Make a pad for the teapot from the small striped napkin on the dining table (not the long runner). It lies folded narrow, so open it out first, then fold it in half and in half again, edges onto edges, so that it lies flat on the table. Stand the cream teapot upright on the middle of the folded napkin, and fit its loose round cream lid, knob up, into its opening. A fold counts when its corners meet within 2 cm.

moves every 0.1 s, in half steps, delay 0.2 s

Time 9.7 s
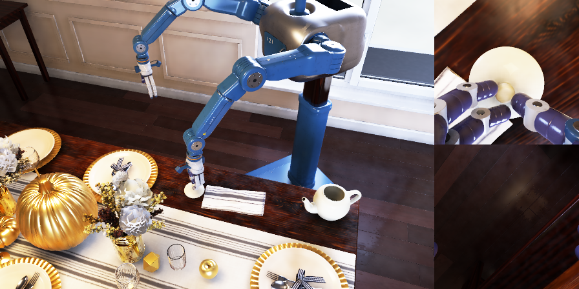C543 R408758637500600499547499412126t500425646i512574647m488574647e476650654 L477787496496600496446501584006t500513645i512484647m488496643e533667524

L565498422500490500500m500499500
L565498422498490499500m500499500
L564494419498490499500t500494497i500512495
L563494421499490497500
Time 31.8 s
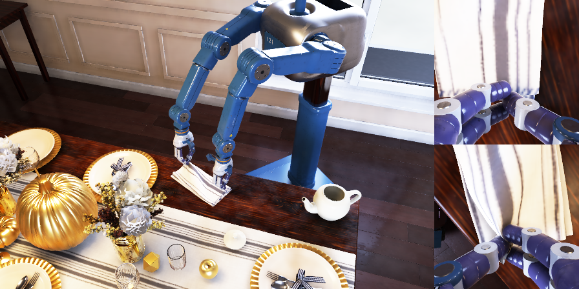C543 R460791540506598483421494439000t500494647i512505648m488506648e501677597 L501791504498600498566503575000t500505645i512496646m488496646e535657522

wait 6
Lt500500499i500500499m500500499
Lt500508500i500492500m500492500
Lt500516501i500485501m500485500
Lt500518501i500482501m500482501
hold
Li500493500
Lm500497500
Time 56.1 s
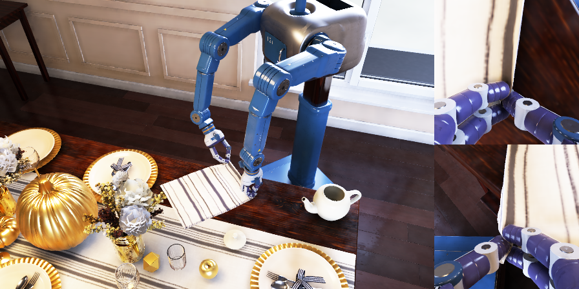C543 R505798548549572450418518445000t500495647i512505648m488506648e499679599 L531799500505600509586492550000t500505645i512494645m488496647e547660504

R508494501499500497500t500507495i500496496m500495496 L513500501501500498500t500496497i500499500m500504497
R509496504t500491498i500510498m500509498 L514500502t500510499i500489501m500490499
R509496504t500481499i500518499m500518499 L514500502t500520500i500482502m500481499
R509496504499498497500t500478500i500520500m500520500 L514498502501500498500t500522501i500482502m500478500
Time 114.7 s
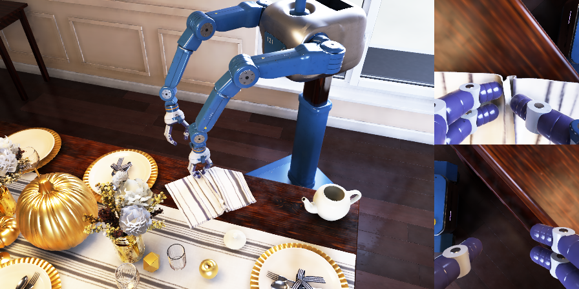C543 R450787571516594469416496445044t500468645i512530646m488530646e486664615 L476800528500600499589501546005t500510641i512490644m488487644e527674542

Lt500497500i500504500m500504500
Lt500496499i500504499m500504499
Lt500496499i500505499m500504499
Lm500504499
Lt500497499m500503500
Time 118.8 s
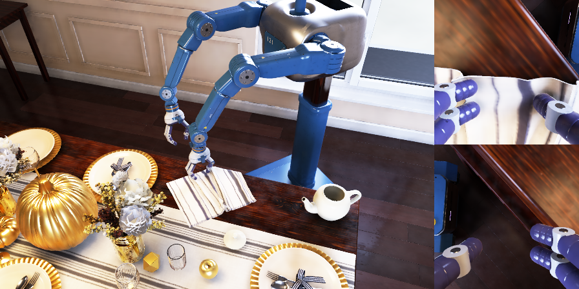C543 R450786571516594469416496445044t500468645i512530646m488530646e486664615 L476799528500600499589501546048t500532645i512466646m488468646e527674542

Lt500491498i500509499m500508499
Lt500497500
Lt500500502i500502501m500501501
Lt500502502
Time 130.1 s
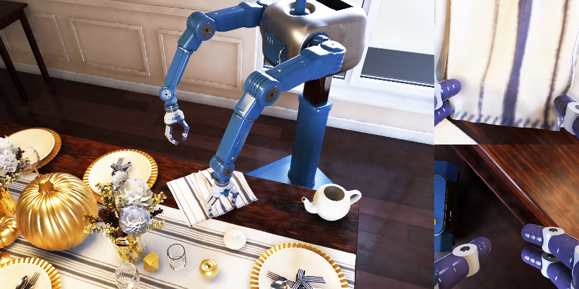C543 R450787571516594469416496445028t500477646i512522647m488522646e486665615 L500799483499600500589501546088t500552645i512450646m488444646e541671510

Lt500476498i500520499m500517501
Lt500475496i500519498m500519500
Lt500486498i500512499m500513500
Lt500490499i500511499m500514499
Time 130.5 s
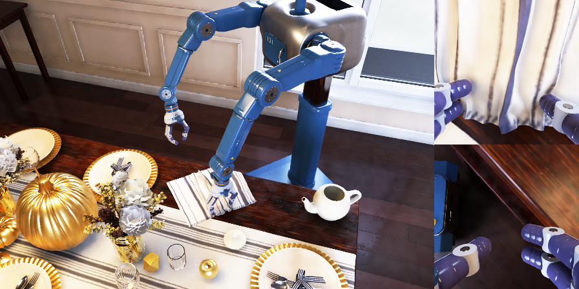C543 R450787571516594469416496445028t500477646i512522647m488522646e486665615 L500799483499600500589501546052t500530644i512467646m488456647e541672510

Lt500496501
Lt500498501i500505500m500507499
Li500503501m500504500
Lt500501501
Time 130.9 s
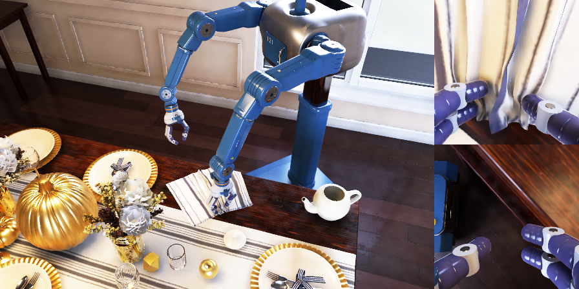C543 R450787571516594469416496445028t500477646i512522647m488522646e486665615 L500799483499600500589501546033t500523644i512478646m488468646e541672510

Lt500501501i500500501
hold
Lt500502501
hold
hold
Lm500500501
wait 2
L506476501t500496499i500504499m500505499
L507458503t500487496i500511497m500512498
L515464511t500477491i500518494m500519495
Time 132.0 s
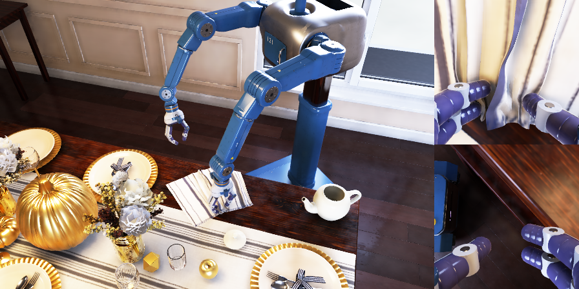C543 R450787571516594469416496445028t500477646i512522647m488522646e486665615 L500799483499600500589501546034t500524645i512478646m488469647e541670510

L526482520t500478491i500518494m500519495
L523494517t500504504i500498503m500504502
L516504509t500509506i500494504m500497503
L507518503t500499502i500502501m500503501
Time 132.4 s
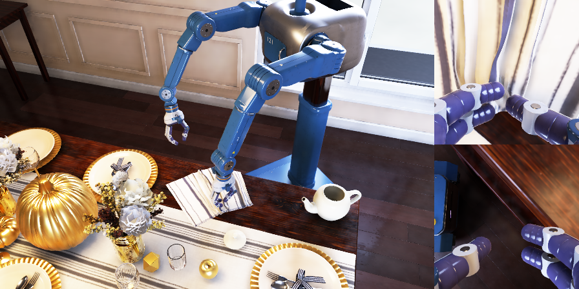C543 R450787571516594469416496445028t500477646i512522647m488522646e486665615 L503793486499600500589501546000t500502637i512494641m488487642e541663510

L505524502t500505502i500497501m500498501
Lt500495499i500504499m500505499
Lt500507504i500495503m500500502
Li500496502
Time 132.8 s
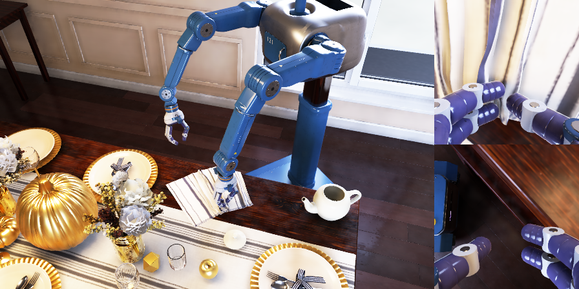C543 R450787570516594469416496445028t500477646i512522647m488522646e486665615 L504797486500600500589500546005t500509643i512490645m488486645e541666510

L505496502t500509502i500493501m500496501
L504496502502500495500i500495500
L504498500503500493500i500497500m500497500
L504504500502500495500
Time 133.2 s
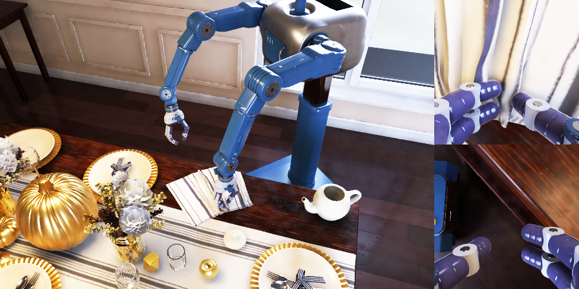C543 R450787571516594469416496445028t500477646i512522647m488522646e486665615 L504797486501600501589499546015t500517645i512484646m488484646e541667510

L504508500
L504508502
L505506502
hold
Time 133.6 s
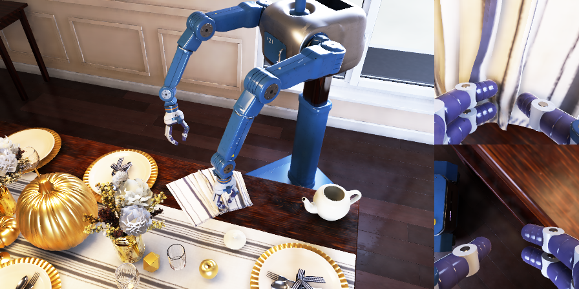C543 R450787570516594469416496445028t500477646i512522647m488522646e486665615 L503798486504600502589496546018t500518645i512483646m488483646e540669511

L512500503
L520500509
L527500514
L532500516500500500500
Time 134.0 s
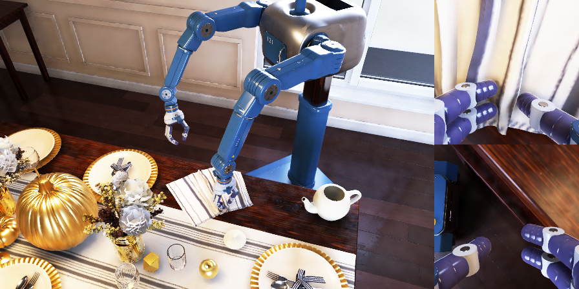C543 R450787571516594469416496445028t500477646i512522647m488522646e486665615 L504799487503600502589496546018t500518645i512483646m488483646e541669511

L536500518
L537500516502500501500
L537500516i500499501
L535500515m500499501
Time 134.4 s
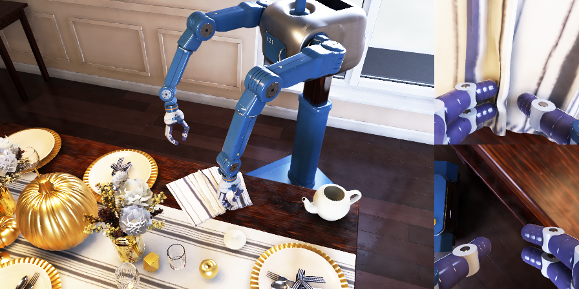C543 R450787571516594469416496445028t500477646i512522647m488522646e486665615 L511799491502600502589497546018t500518645i512483646m488483646e542666509

L535500515
L537500516
L533498515i500501500
L522490510
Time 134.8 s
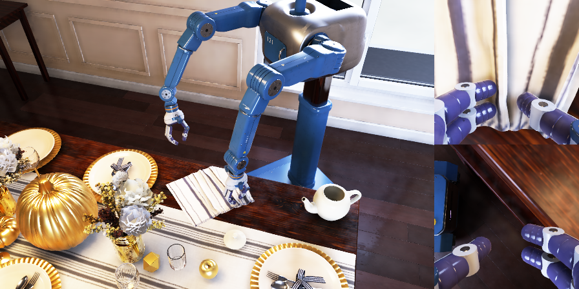C543 R450787571516594469416496445028t500477646i512522647m488522646e486665615 L517799494502600503589497546019t500518645i512482647m488483647e543663508

L509476504500500500500
L499458502497500501500
L487446505495500502500m500501499
L465452520494500504500
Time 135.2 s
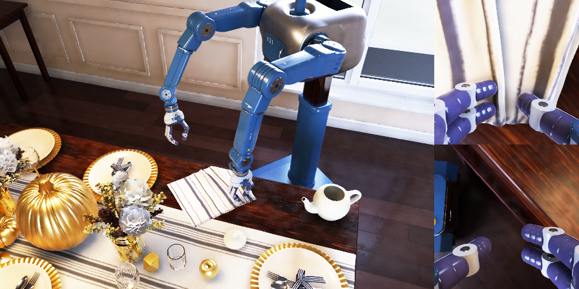C543 R450787570516594469416496445028t500477646i512522647m488522646e486665615 L519794495501600503589497546019t500518645i512483647m488482647e544658508

L443466534
L425486550
L411500559
L409506563
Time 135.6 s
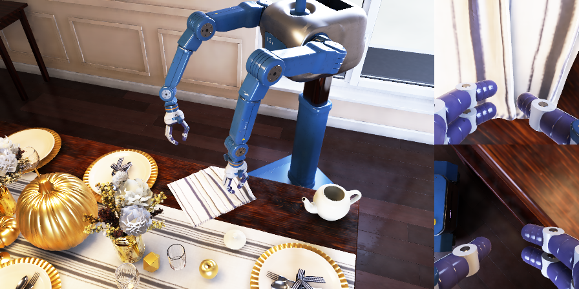C543 R450787571516594469416496445028t500477646i512522647m488522646e486665615 L510787500500600500589500546018t500518645i512483647m488483646e538653518

L408504564
L407504566501500503500
L413504564
L421502559
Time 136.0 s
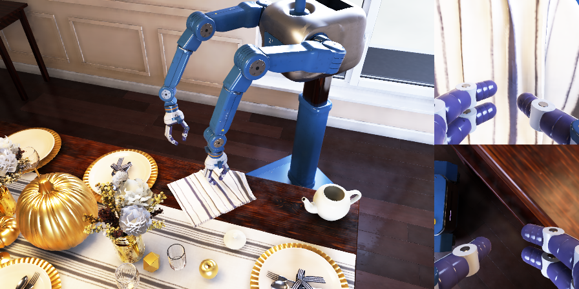C543 R450787571516594469416496445028t500477646i512522647m488522646e486665615 L487789515500600499589500546018t500518645i512483647m488483646e530660533

L434502550
L456500535
L480498520
L493496510
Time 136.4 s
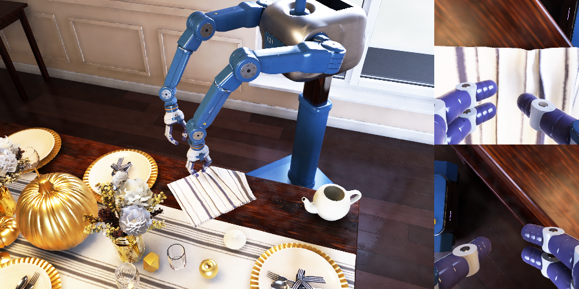C543 R450787571516594469416496445028t500477646i512522647m488522646e486665615 L473790524500600499589500546018t500518645i512483647m488483646e527668541

hold
hold
L511516505503500497500
L517534505504500491500
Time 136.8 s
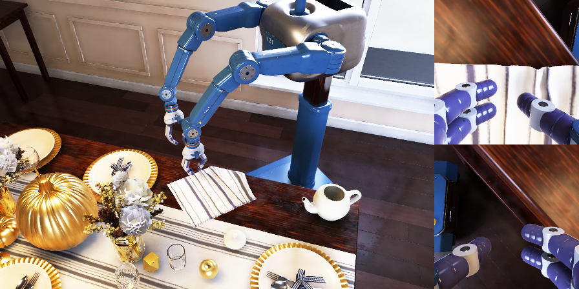C543 R450787570516594469416496445028t500477646i512522647m488522646e486665615 L471790526500600500589500546018t500518645i512483647m488483646e527669541

L519538506504500491500
L517532505
L519524506
L520518509
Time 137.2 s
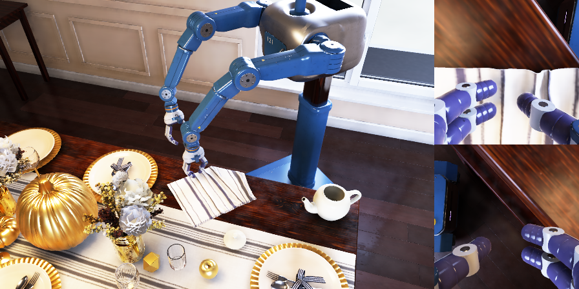C543 R450787570516594469416496445028t500477646i512522647m488522646e486665615 L472797526505600502588495546018t500518645i512483647m488483646e527679540

hold
L520508509502502496500
L519510506503502493500i500498500
L518512504i500497501
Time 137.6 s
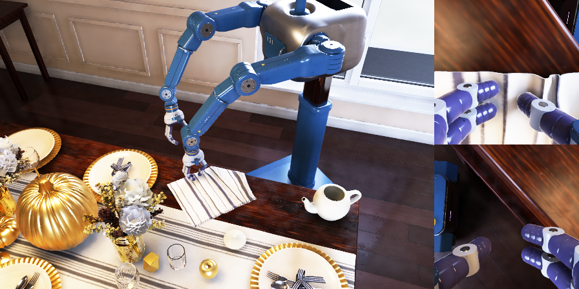C543 R450787571516594469416496445028t500477646i512522647m488522646e486665615 L471799525503600502589496546017t500518645i512485646m488483646e528682539

L515506500i500496501m500499501
L529508504501500492500
hold
L546508514
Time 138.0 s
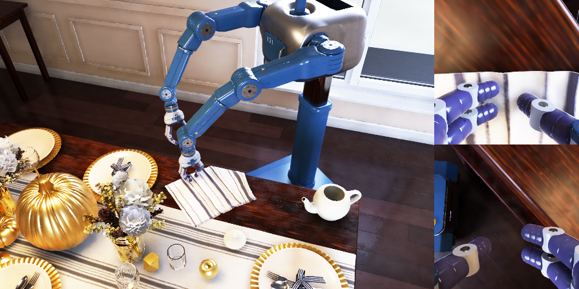C543 R450787571516594469416496445028t500477646i512522647m488522646e486665615 L466799523504600502589496546018t500518645i512484646m488484646e529689539

Lm500498501
hold
Lt500502500i500496501m500496500
L547506518i500495501
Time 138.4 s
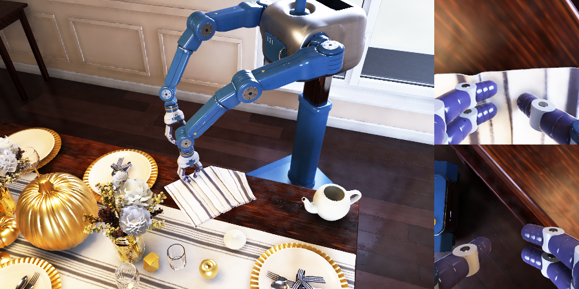C543 R450787571516594469416496445028t500477646i512522647m488522646e486665615 L466799523504600502589496546018t500518645i512483646m488484646e529689539

L550496520502498496500m500496500
L548486521500498500500m500498500
L547486527499494502500i500501500m500501500
L554494537498488504500m500501500
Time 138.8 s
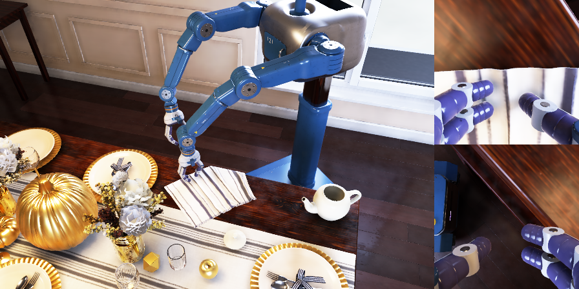C543 R450787570516594469416496445028t500477646i512522647m488522646e486665615 L468796524501600501588499548024t500520645i512479647m488480646e528681539

L556500538498486504500
L545502533498488504500
L525498522501492503500
L512496512502496501500
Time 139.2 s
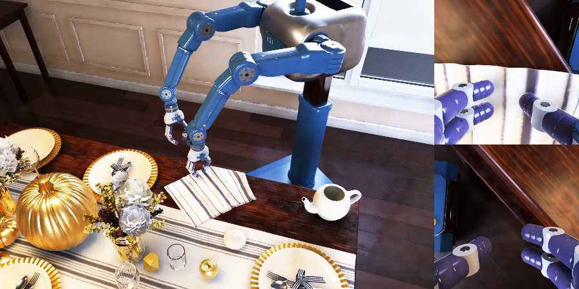C543 R450787571516594469416496445028t500477646i512522647m488522646e486665615 L477797530498600499583502555023t500520645i512481647m488481646e526670543

hold
hold
L503504503
L503512503
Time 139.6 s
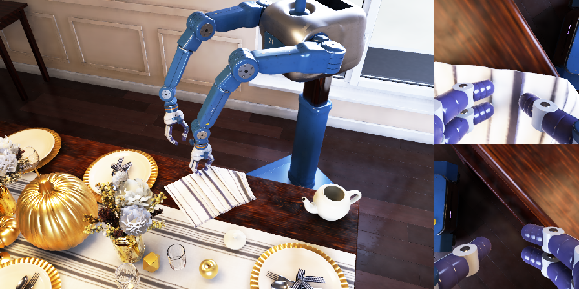C543 R450787570516594469416496445028t500477646i512522647m488522646e486665615 L478797531498600499582502557023t500520645i512481647m488481646e526669544

L503514503
L503508503
hold
hold
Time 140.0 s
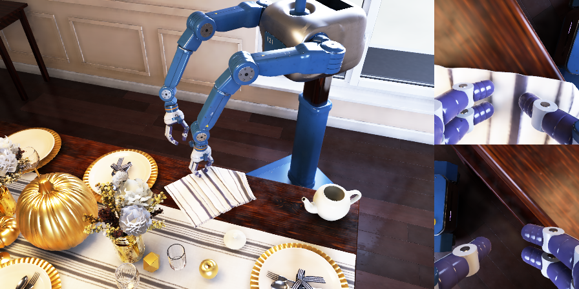C543 R450787571516594469416496445028t500477646i512522647m488522646e486665615 L478799531498600500582502557022t500520645i512481647m488481646e526672543

hold
Lt500496501i500505500m500505500
hold
Li500506500
Lt500495500i500506500m500505500
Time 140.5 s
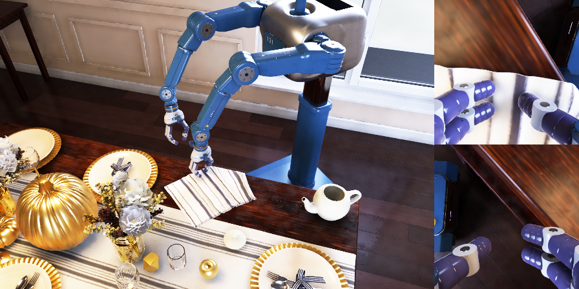C543 R450787571516594469416496445028t500477646i512522647m488522646e486665615 L478799531498600500582502557017t500518645i512484647m488484647e526672543

Lt500495500i500506500m500505500
Lt500495500i500506500m500505500
Lt500495500i500506500m500505500
Lt500495500i500506500m500505500
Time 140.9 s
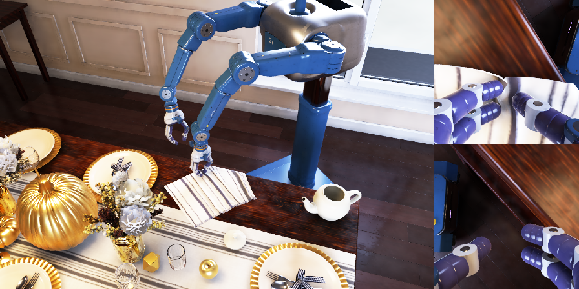C543 R450787571516594469416496445028t500477646i512522647m488522646e486665615 L478799531498600500582502557005t500512645i512491647m488489647e526672543

Lt500495500i500506500m500505500
Lt500495500i500506500m500505500
Lt500496500i500505500m500505500
Lt500496500m500505500
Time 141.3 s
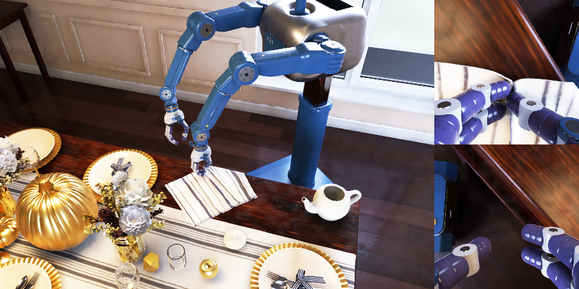C543 R450787571516594469416496445028t500477646i512522647m488522646e486665615 L477799531498600499582502557000t500507645i512497647m488494647e526672543

Lt500495500m500505500
Lt500490495i500509496m500508496
Lt500480489i500516492m500516492
Lt500474483i500522487m500522487
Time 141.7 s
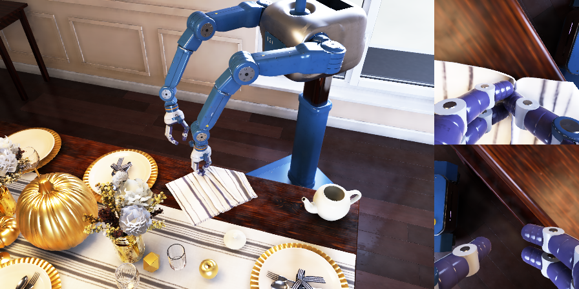C543 R450787571516594469416496445028t500477646i512522647m488522646e486665615 L478799531498600499582502557000t500505646i512498647m488497648e526672543

Lm500519489
Li500519489
Lt500479486
hold
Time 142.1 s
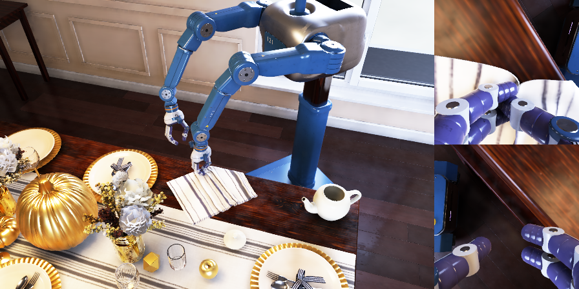C543 R450787571516594469416496445028t500477646i512522647m488522646e486665615 L478799531498600499582502557000t500500644i512502646m488501645e526672543

hold
hold
L507492505
L507484505
L504478506
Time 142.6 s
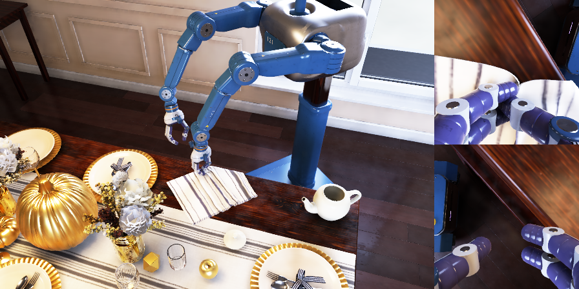C543 R450787571516594469416496445028t500477646i512522647m488522646e486665615 L478799531498600499582502557000t500500643i512502646m488502645e526672543

L502476505
Lm500516491
L505492504
hold
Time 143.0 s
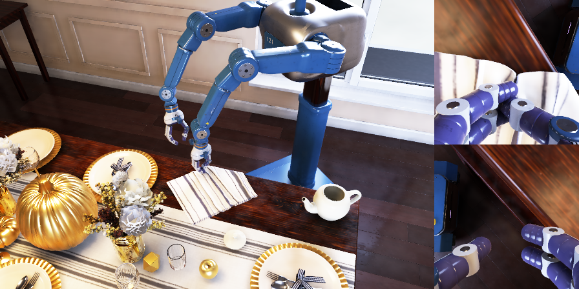C543 R450787571516594469416496445028t500477646i512522647m488522646e486665615 L478796531498600499582502557000t500500643i512502646m488502645e526668544

Lt500505502i500494501m500494502
hold
Lt500505502
hold
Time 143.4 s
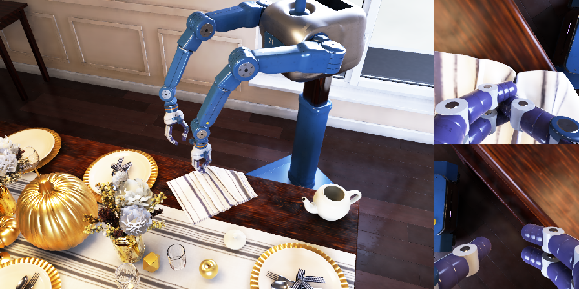C543 R450787571516594469416496445028t500477646i512522647m488522646e486665615 L478795531498600499582502557000t500501644i512498646m488499646e526668544

Lt500503501i500499500m500498500
hold
Lt500504501i500498501m500497501
hold
Li500498500
Lt500504501i500498500m500497501
hold
Lt500504501
Lt500504501
Lm500496501
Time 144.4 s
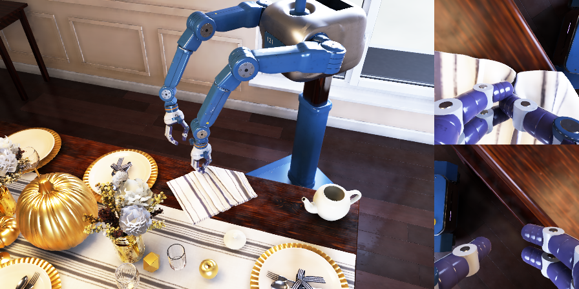C543 R450787571516594469416496445028t500477646i512522647m488522646e486665615 L478795531498600499582502557000t500502643i512498645m488499645e526668544

L502496505t500504501i500497501
R506494501e497542503 Le501540487
Re497542503 Lt500504501m500495502e500540489
Re497544501 Lt500505501e500540489
Re497544501 Li500496501e500540489
Re497544501 L503494503t500505501e501540492
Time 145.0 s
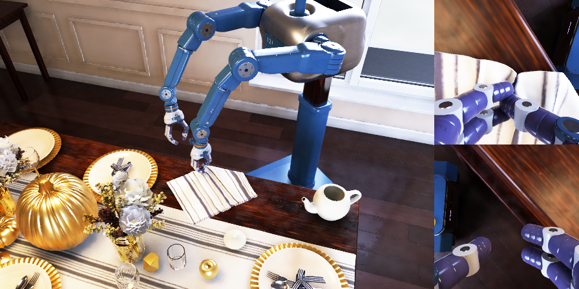C543 R450787571516594469416496445028t500477646i512522647m488522646e486665615 L478795531498600499582502557000t500502642i512498645m488499645e527668545

Re497546501 Lm500494502e501542492
Re497546501 Lt500505501e501542492
Re497546501 Le501542492
Re497548501 Lt500500501i500500501m500499500e501542492
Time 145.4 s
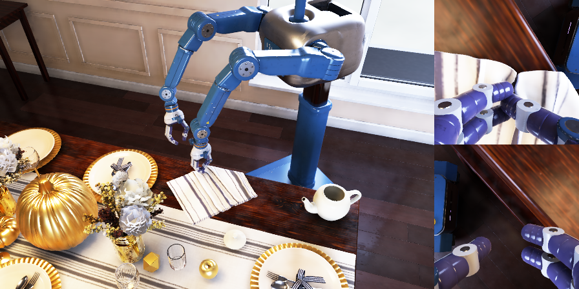C543 R450786571516594469416496446028t500477646i512522647m488522646e488665615 L478795530498600499582502557000t500506642i512495646m488495646e527669546

Re497548501 Lt500489495i500509496m500509496e501544492
R504498502e497550503 Lt500503502i500498501m500498501e500544491
Re495550502 Lt500502499i500503498m500503498e500544489
Re496548500 Lt500507502i500499501m500498501e499544488
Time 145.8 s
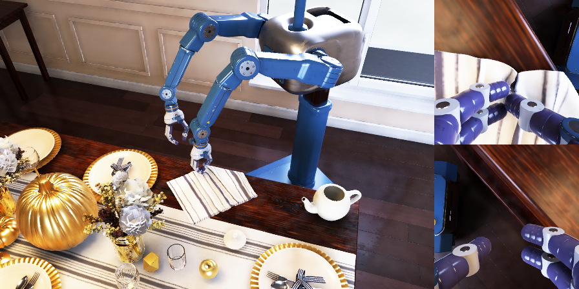C543 R450786571516594469416496445028t500477646i512522647m488522646e490667616 L478795530498600499582502557000t500504642i512496646m488496646e529670549

Re494548499 L502498505t500499499i500505498m500505498e499544487
Re494548499 Lt500488494i500511494m500511495e498544486
R504498500e492546499 L505498504t500480488i500517490m500517490e497542483
Re488546497 Lt500482490i500515492m500514492e495540482
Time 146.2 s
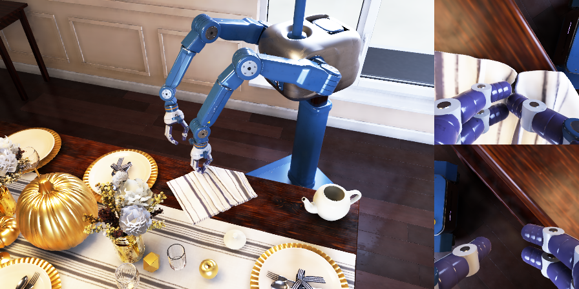C543 R450786571516594469416496446028t500477646i512522647m488522646e491669617 L478795530498600499582502557000t500507642i512499645m488498645e530672551

L504500506t500490495i500509496m500508496
Lt500498499i500503499m500503499
Lt500504502i500498501m500498502
Lt500507503i500496502m500495503
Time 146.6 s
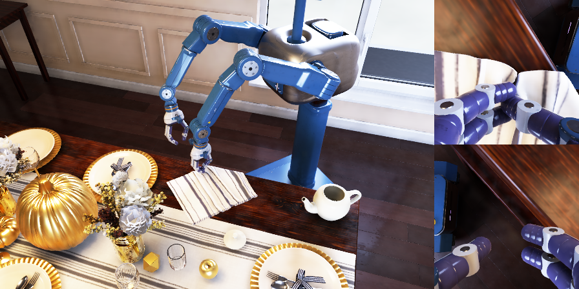C543 R450786571516594469416496445028t500477646i512522647m488522646e492670617 L478795531498600499582502557000t500504641i512500644m488500644e531673551

Lm500496502
Li500497501
Lt500497499i500502499m500502499
L515496505502502501500t500497499i500501499m500501499
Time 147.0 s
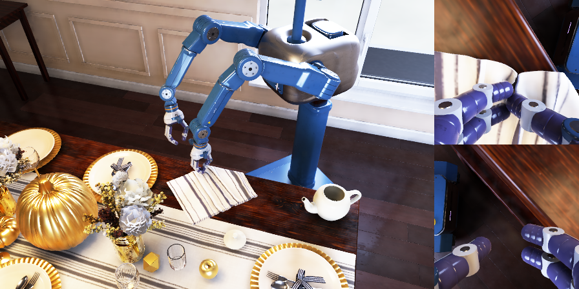C543 R450786571516594469416496445028t500477646i512522647m488522646e492670617 L478796531498600499582502557000t500510644i512497646m488496646e531673551

L533494504503504499500t500501500i500495500m500496500
L544492504504506500500t500507502i500489501m500489501
L548492506505508498500t500508502i500488501m500488501
L548492506505508498500m500492501
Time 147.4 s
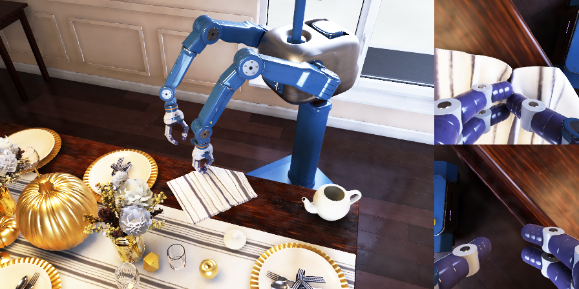C543 R450787571516594469416496445028t500477646i512522647m488522646e492670617 L482795530499600500583501555000t500509643i512495645m488495646e532670551

L550494505505508498500
L548494506504508500500i500499500m500499500
L550494507505508498500
L545494507505508498500
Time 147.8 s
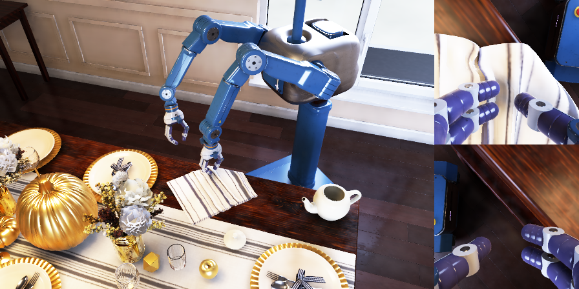C543 R450787571516594469416496445028t500477646i512522647m488522646e492670617 L491794530500600503586499550014t500516645i512485646m488485647e534665551

L541494507
L528506506503504499500
L516526507
L509532509
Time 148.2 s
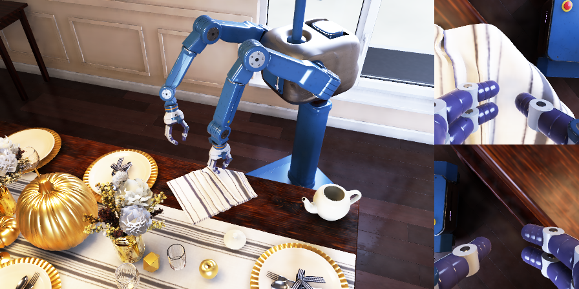C543 R450786571516594469416496445028t500477646i512522647m488522646e492670617 L500793530501600506588497547015t500516645i512485646m488485647e536663549

L505522509
L502510505
L500502504
L492500499
